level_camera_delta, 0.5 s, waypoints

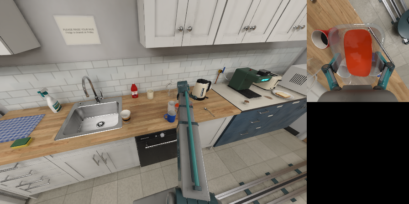R 268 590 690, 23 97 9, -36 17 -92, 88. Camera 748, 0 62 79, 100 0 0

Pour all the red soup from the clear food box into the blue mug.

R511499496501498499479
